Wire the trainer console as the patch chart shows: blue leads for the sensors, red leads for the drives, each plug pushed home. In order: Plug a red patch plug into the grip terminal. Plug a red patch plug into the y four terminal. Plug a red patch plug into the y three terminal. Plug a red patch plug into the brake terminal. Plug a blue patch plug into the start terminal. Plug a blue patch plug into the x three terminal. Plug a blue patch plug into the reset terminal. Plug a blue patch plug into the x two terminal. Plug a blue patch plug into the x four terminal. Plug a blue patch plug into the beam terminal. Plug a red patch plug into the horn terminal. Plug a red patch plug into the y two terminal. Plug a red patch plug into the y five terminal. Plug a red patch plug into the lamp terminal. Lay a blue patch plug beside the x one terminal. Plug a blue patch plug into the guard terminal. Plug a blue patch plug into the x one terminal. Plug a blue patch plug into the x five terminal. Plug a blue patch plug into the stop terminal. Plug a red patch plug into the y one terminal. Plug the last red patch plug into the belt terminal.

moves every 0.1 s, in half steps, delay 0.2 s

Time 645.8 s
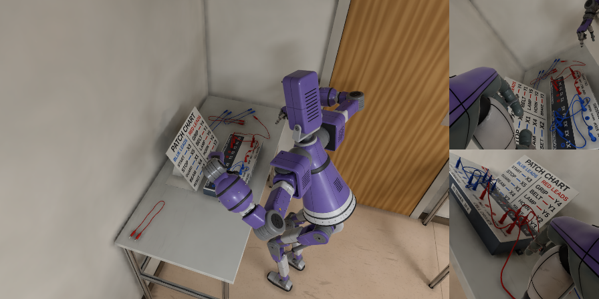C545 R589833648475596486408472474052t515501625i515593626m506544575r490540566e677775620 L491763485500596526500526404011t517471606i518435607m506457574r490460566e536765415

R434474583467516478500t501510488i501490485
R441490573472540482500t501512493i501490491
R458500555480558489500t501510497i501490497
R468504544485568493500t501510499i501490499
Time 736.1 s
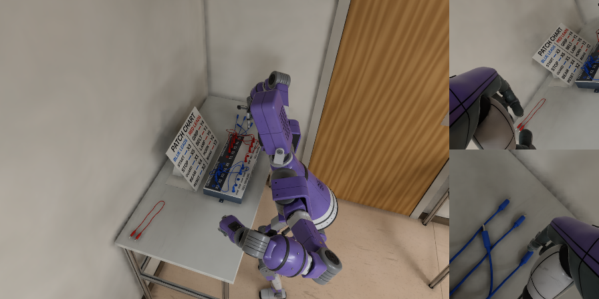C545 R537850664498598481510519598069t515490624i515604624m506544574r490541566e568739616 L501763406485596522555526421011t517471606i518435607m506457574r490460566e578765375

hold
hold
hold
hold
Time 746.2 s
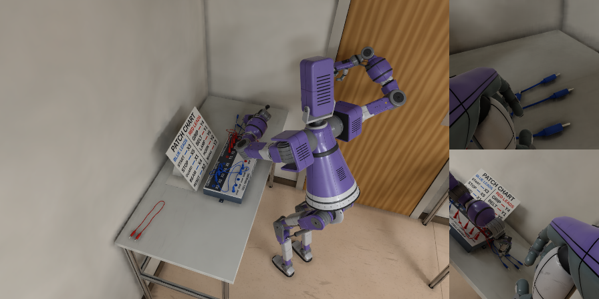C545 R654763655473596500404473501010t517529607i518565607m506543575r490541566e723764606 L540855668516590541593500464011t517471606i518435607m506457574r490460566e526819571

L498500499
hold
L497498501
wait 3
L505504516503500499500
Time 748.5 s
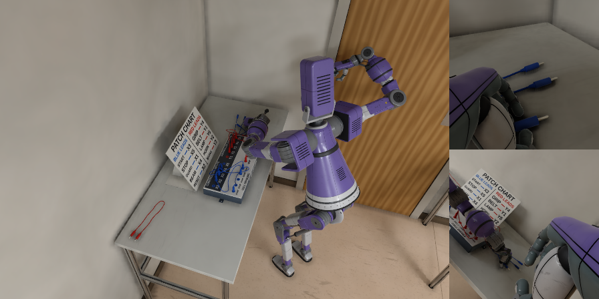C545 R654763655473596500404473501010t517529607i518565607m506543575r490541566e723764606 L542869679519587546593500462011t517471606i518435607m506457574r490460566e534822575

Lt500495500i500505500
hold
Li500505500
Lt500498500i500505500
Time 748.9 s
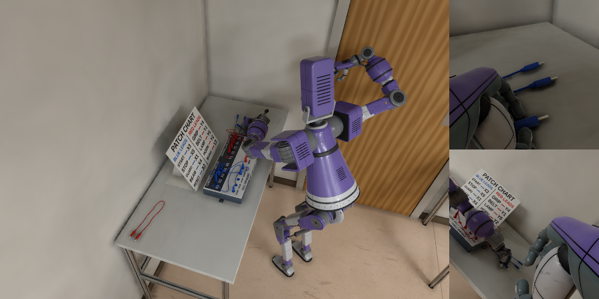C545 R654763655473596500404473501010t517529607i518565607m506543575r490541566e723764606 L542869679519587546593500462006t517468607i518438608m506457574r490460566e534822575

Li500505500
Li500501500
Lt501498498i501503498m500500499
Lt501494497i501507497m500500497r500500497
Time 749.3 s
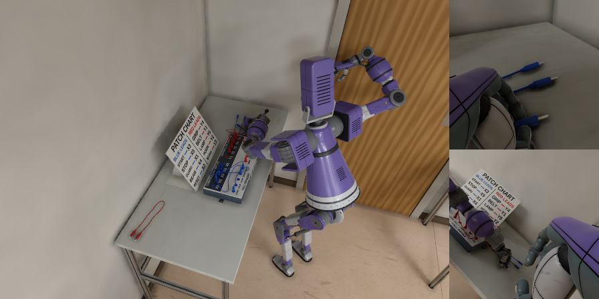C545 R654763655473596500404473501010t517529607i518565607m506543575r490541566e723764606 L542869679519587546593500462002t517466607i518443608m506457574r490460566e534822575

Lt501492495i502509495
Lt501492496m500500497r500500497
Li502508495m500500497r500500497
Li501508496m500500497
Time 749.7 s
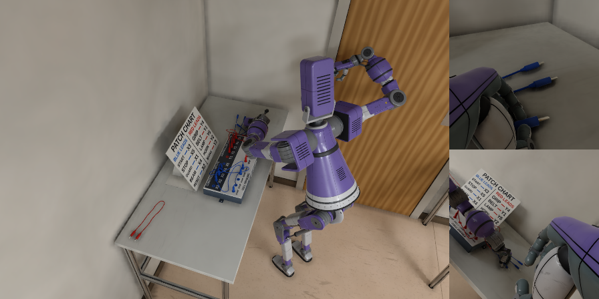C545 R654763655473596500404473501010t517529607i518565607m506543575r490541566e723764606 L542869679519587546593500462000t518465606i519444608m507457571r490460563e534822575

Lm500500497r500500497
Lt501492496m500500497r500499497
hold
Lm500500497r500499497
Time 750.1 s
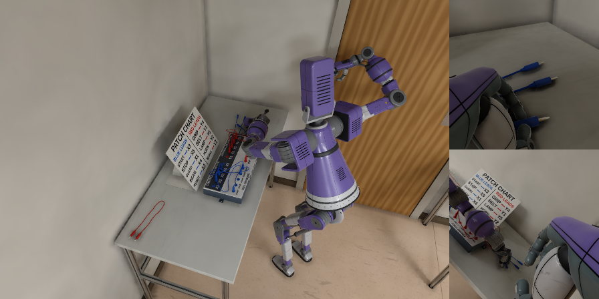C545 R654763655473596500404473501010t517529607i518565607m506543575r490541566e723764606 L542869679519587546593500462000t518465606i519444608m507457568r490460560e534822575

hold
hold
Li502509495m500499498r500499499
Lt501491496
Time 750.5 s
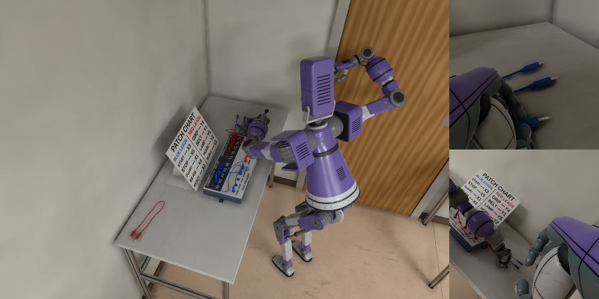C545 R654763655473596500404473501010t517529607i518565607m506543575r490541566e723764606 L542869679519587546593500462000t518465606i519444608m507457564r490459557e534822575

L500494500t501490495i502510494m500499499r500498499
L500484500t501489495i502511494
L500466500m500499500
L500450500
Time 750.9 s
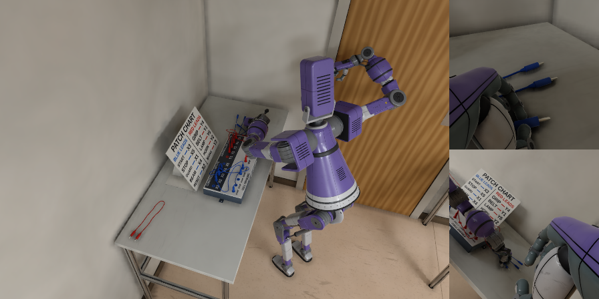C545 R654763655473596500404473501010t517529607i518565607m506543575r490541566e723764606 L542868679519587546593500462000t518465606i520444608m507456563r490457556e534822575

L502432501t503491496i494507496e483476507
L502414501t503494496i493504497e477466511
L498394499496506501500t504493496e474452514
L494378498490516505500t503494497e471440518
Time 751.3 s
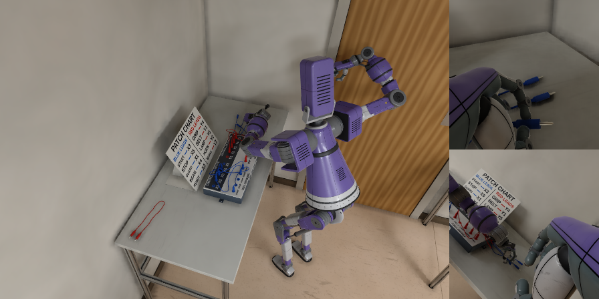C545 R654763655473596500404473501010t517529607i518565607m506543575r490541566e723764606 L543857679519587546593500462000t516465607i523445608m507455563r490456555e532819576

L494366498482530511500t502493497i501507496e471420524
L497368497474542514500e474408527
L497364497470552519500t501491496i502508495
L497372495468556525500i502509495
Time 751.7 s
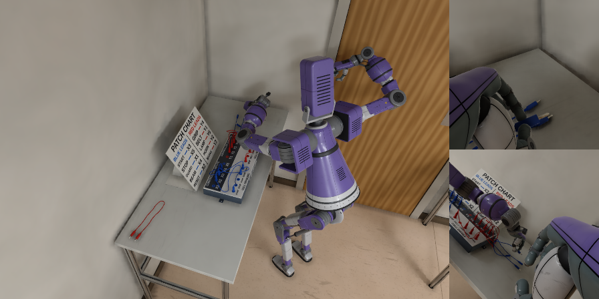C545 R654763655473596500404473501010t517529607i518565607m506543575r490541566e723764606 L542832678520591535586501449001t518465606i519444608m507455563r490456555e526808579

L497376495471560530500t501490495i502510494
L497382495471562535500
L496386494476562538500
L497392495480562540500
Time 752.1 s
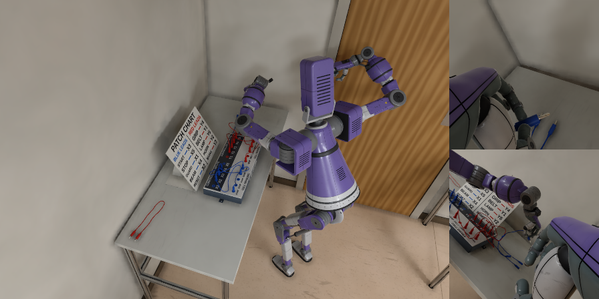C545 R654763655473596500404473501010t517529607i518565607m506543575r490541566e723764606 L541807676511599509560501420000t518465606i519444608m507455563r490456555e524787585

L498398493487562540500t501489494i501511493e513418504
L501402492490562541500
L500402487495562545500
L503404486500562544500
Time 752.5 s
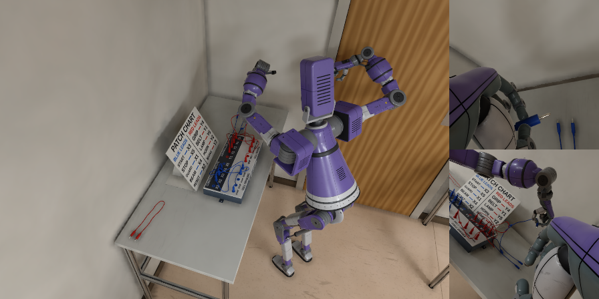C545 R654763655473596500404473501010t517529607i518565607m506543575r490541566e723764606 L539785674483599497520501402001t518465606i523444609m507455563r490456555e528769588

L499400485506562544500
L498402487509560543500
L494400485513560542500t504488493
L495398484518562540500
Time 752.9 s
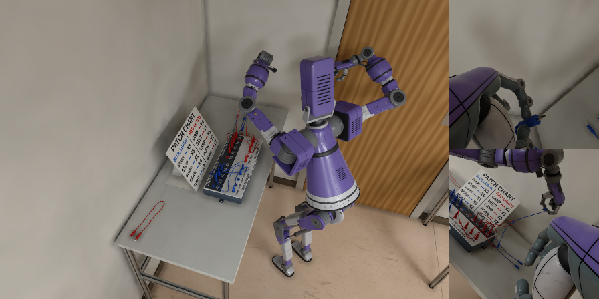C545 R654763655473596500404473501010t517529607i518565607m506543575r490541566e723764606 L538765672455589512476501403000t517465607i526446608m507455563r490456555e527758585

L490398480521562537500e467474459
L486394474526560534500
L477390463530560531500
L467394453531556527500i495511493
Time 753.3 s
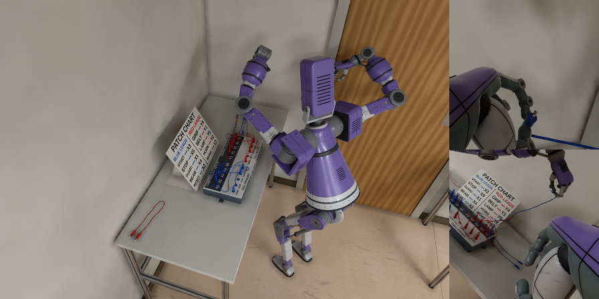C545 R654763655473596500404473502010t517529607i518565607m506543575r490541566e723764606 L537743670445570545437500422000t518466607i526446608m507455563r490456555e522752579

L460414444527546520500
L457438439521536513500
L458462437516528510500t504487493i501510494
L462480445511520506500
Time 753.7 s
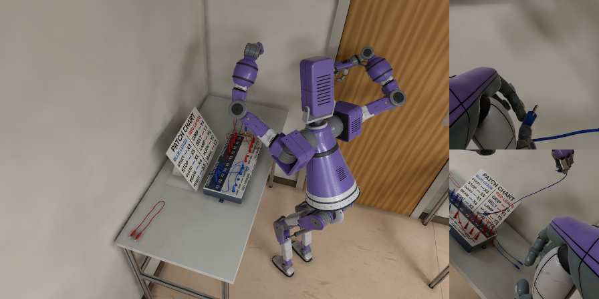C545 R654763655473596500404473501010t517529607i518565607m506543575r490541566e723764606 L531722661456549575414501450001t519466607i519445609m507455563r490456555e515750570

L475494466506510502500
L491498489t501487493i498511492
Lt501491495i497509494
Lt500494497i495506495
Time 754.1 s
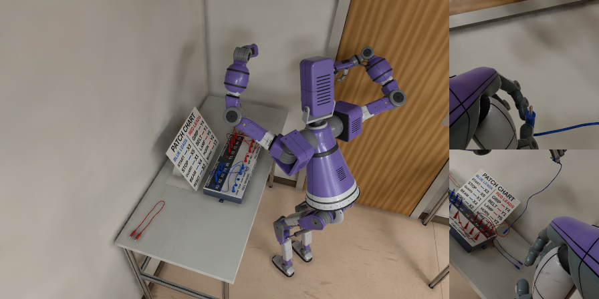C545 R654763654473596500404473501010t517529607i518565607m506543575r490541566e723764606 L525718652464542583408501460001t520465607i524444609m507455563r490456555e508754563

hold
Li499505497
hold
hold
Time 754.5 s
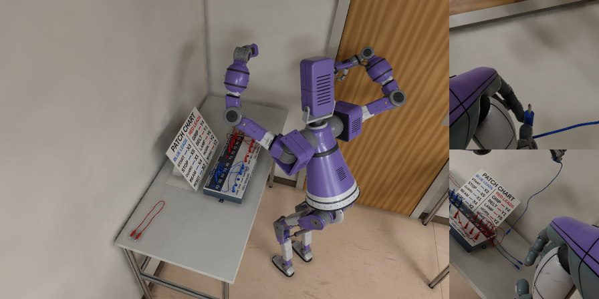C545 R654763655473596500404473501010t517529607i518565607m506543575r490541566e723764606 L525718652464542583408501460001t520466607i519445608m507455563r490456555e508754563

hold
hold
hold
hold
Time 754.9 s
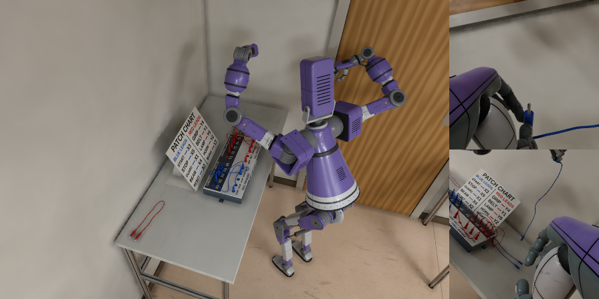C545 R654763655473596500404473501010t517529607i518565607m506543575r490541566e723764606 L525718652464542583408501460001t520465607i519444608m507455563r490456555e508754563

hold
hold
Lt499494497
hold
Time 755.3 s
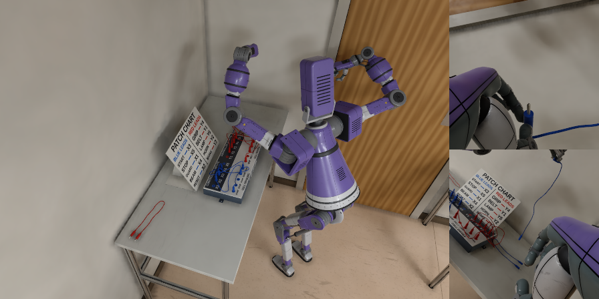C545 R654763655473596500404473501010t517529607i518565607m506543575r490541566e723764606 L525718652464542583408501460001t520465607i519444608m507455563r490456555e508754563

hold
hold
hold
hold
